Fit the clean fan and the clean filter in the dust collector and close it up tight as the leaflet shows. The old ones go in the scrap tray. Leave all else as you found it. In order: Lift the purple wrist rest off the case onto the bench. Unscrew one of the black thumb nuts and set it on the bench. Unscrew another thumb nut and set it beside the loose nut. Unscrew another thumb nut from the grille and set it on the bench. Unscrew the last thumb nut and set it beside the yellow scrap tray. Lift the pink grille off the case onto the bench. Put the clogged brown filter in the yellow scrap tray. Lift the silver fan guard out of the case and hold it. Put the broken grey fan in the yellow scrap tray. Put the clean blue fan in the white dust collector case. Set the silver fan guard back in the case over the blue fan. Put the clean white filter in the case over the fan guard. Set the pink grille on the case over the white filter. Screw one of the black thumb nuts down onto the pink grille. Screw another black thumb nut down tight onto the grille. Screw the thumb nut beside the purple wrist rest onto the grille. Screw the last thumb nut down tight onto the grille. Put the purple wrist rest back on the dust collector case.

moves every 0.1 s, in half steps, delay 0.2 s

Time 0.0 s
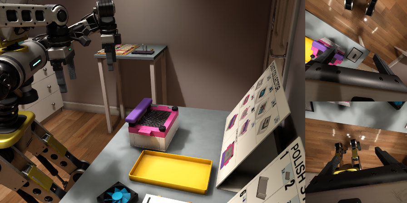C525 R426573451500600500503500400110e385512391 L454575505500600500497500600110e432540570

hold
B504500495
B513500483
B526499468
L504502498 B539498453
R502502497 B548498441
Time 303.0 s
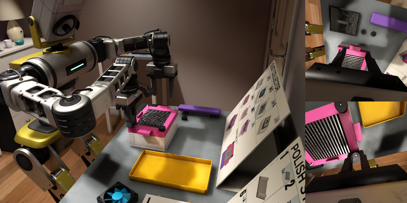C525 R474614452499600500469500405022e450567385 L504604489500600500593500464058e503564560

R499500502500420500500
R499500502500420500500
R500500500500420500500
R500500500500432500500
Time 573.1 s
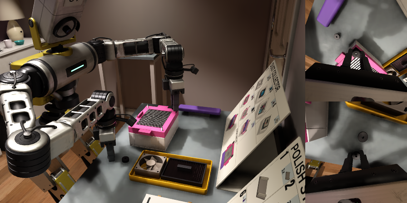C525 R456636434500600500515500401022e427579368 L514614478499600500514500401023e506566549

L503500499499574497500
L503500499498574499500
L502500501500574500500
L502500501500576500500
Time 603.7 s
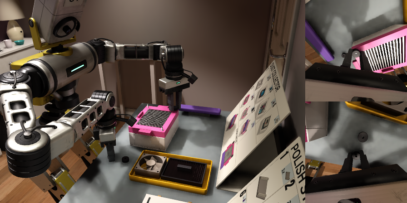C525 R456636434500600500515500401022e427579368 L514614478500600500412500452023e506575548

L500500500500580500500
L500500500500580500500
L500500500500578500500
L500500500500578500500
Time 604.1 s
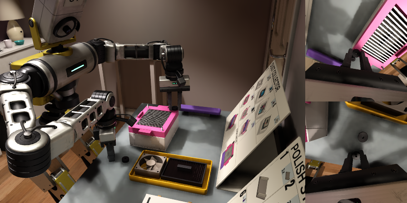C525 R456636434500600500515500401022e427579368 L514614478500600500400500510023e506574548

L500500500500580500500
L500500500500580500500
L500500500500580500500
L500500500500580500500
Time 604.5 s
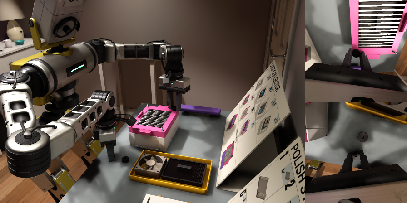C525 R456636434500600500515500401022e427579367 L514614478500600500423500564023e506574548

L500500500500578500500
L500500500500578500500
L500500500500580500500
L500500500500580500500
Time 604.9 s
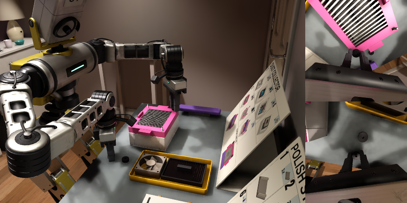C525 R456636434500600500515500401022e427579367 L514614478500600500466500594023e506574548

L500500500500578500500
L500500500500578500500
L500500500500580500500
L500500500500580500500
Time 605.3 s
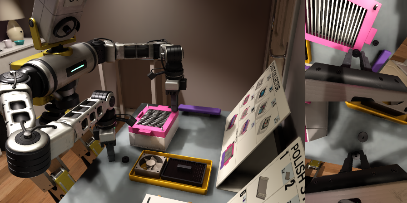C525 R456636434500600500515500401022e427579367 L514614478500600500531500595023e506573548

L500500500500562500500
L500500500500530500500
hold
hold
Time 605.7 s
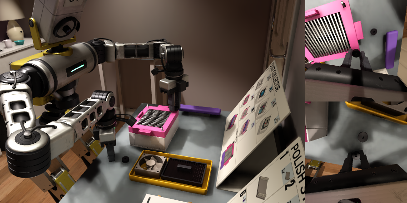C525 R456636434500600500515500401022e427579367 L514614478500600500576500565023e506573548

L500500500500500500515
L500500500500500500513
hold
hold
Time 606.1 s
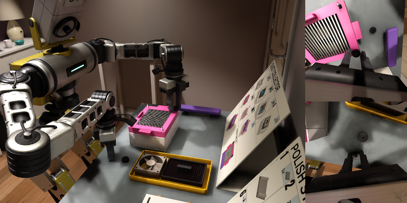C525 R456636434500600500515500401022e427579367 L514614478500600500579500562038e506573548

hold
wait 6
L500500500500486500500
L500500500500462500500
L500500500500444500500
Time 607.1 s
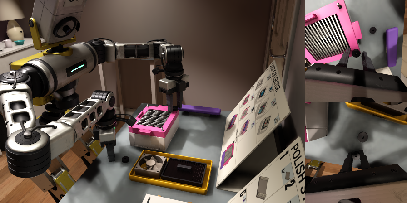C525 R456636434500600500515500401022e427579367 L514614478500600500578500563036e506573548

L500500500500438500500
L500500500500438500500
L500500500500440500500
L500500500500440500500
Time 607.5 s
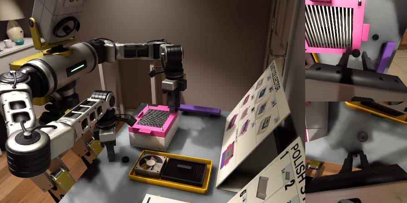C525 R456636434500600500515500401022e427579367 L514614478500600500551500586036e506573548

L500500500500438500500
L500500500500438500500
L500500500500438500500
L500500500500438500500
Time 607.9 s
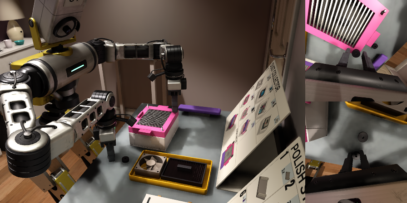C525 R456636434500600500515500401022e427579367 L514614478500600500501500600036e506574548

L500500500500440500500
L500500500500440500500
L500500500500438500500
L500500500500438500500
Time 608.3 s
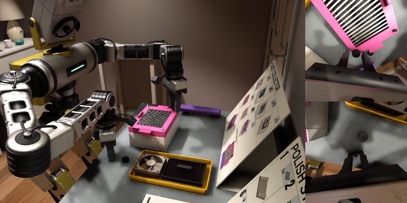C525 R456636434500600500515500401022e427579367 L514614478500600500457500590036e506574548

L500500500500440500500
L500500500500440500500
L500500500500438500500
L500500500500438500500
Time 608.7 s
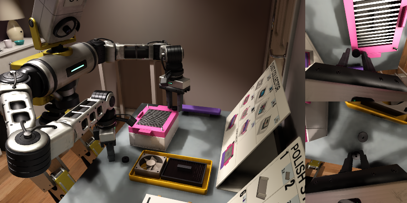C525 R456636434500600500515500401022e427579367 L514614478500600500421500561036e506575548

L500500500500438500500
L500500500500440500500
L500500500500440500500
L500500500500438500500
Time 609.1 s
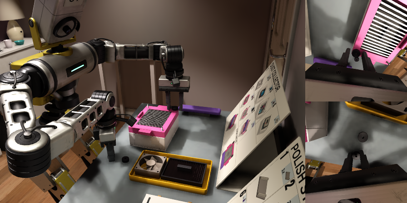C525 R456636434500600500515500401022e427579367 L514614478500600500402500519036e506575548

L500500500501438498500
L500500500501440498500
L500500500500440500500
L500500500500438500500
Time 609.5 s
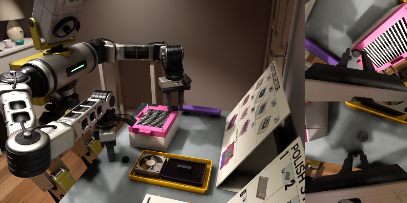C525 R456636434500600500515500401022e427579367 L514614478500600501404500473036e506576548

L500500500500452500500
L500500500500478500500
hold
hold
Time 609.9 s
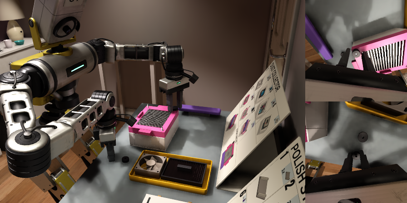C525 R456636434500600500515500401022e427579367 L514614478500600500421500439036e506576547

L500500500500500500500
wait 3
L500500500500500500496
hold
L500500500500500500496
hold
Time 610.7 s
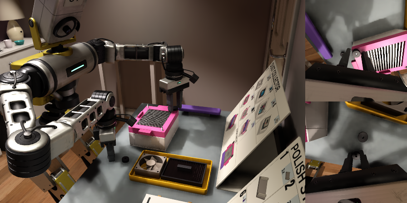C525 R456636434500600500515500401022e427579367 L514614478500600500421500438032e506576547

L500500500500500500496
hold
L500500500500500500496
hold
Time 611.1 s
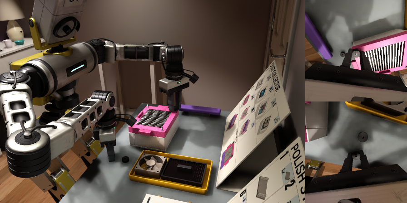C525 R456636434500600500515500401022e427579367 L514614478500600500421500438024e506576547

L500500500500500500496
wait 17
L500500500500518500500
L500500500500550500500
L500500500500572500500
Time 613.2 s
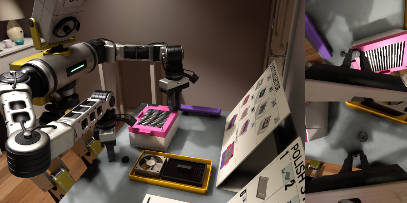C525 R456636434500600500515500401022e427579367 L514614478500600500421500439023e506576547

L500500500500578500500
L500500500500578500500
L500500500500580500500
L500500500500580500500
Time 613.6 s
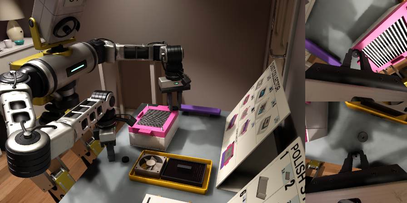C525 R456636434500600500515500401022e427579367 L514614478500600500401500487023e506576547

L500500500500580500500
L500500500500578500500
L500500500500578500500
L500500500500580500500
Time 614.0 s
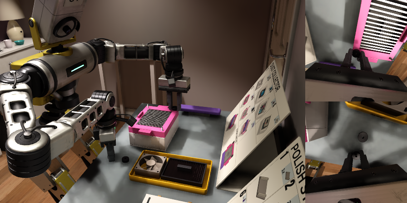C525 R456636434500600500515500401022e427579367 L514614478500600500411500546023e506575548

L499500502500580500500
L499500502500578500500
L500500500500578500500
L500500500500580500500
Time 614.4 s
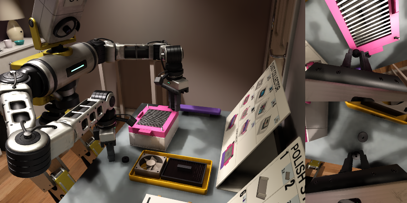C525 R456636434500600500515500401022e427579367 L514614478500600500452500588023e506575548

L500500500500580500500
L500500500500580500500
L500500500500580500500
L500500500500578500500
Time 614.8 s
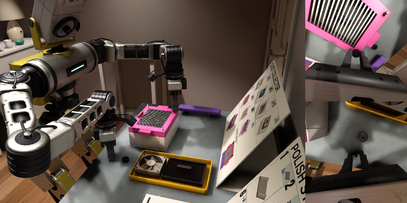C525 R456636434500600500515500401022e427579368 L514614478500600500510500600023e506574548

L500500500500578500500
L500500500500580500500
L500500500500562500500
L500500500500530500500
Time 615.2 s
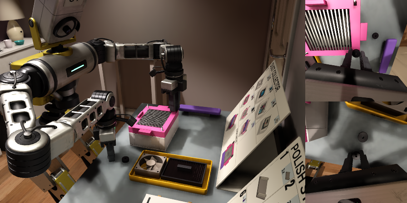C525 R456636434500600500515500401022e427579367 L514614478500600500564500577023e506574548

hold
hold
L500500500500500500515
L500500500500500500513
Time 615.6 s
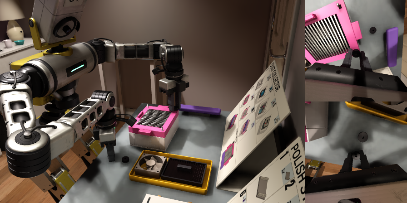C525 R456636434500600500515500401022e427579367 L514614478500600500579500562023e506574549

hold
hold
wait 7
L500500500500486500500
L500500500500462500500
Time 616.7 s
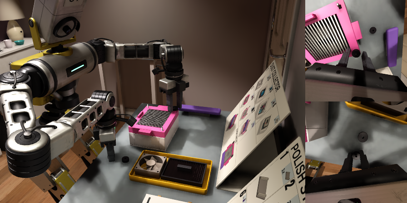C525 R456636434500600500515500401022e427579367 L514614478500600500579500562036e506574549

L500500500500444500500
L500500500500438500500
L500500500500438500500
L500500500500440500500
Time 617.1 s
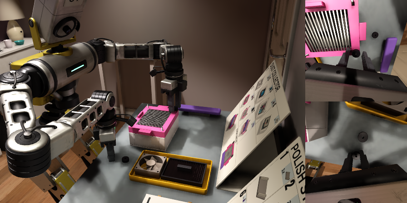C525 R456636434500600500515500401022e427579367 L514614478500600500556500583036e506574548

L500500500500440500500
L500500500500438500500
L500500500500438500500
L500500500500438500500
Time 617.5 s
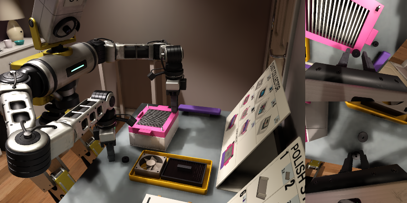C525 R456636434500600500515500401022e427579367 L514614478500600500514500599036e506574548

L502500501500440500500
L502500501500440500500
L500500500500438500500
L498500499500438500500
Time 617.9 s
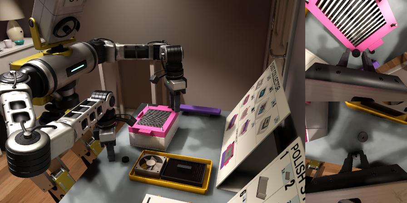C525 R456636434500600500515500401022e427579367 L514614478500600500468500595036e506575548

L500500500500438500500
L500500500500440500500
L500500500500440500500
L498500499500438500500
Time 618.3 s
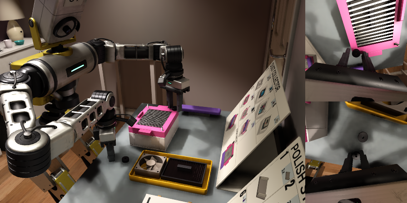C525 R456636434500600500515500401022e427579367 L514614478500600500428500570036e506575548

L498500499500438500500
L500500500500440500500
L500500500500440500500
L500500500500438500500
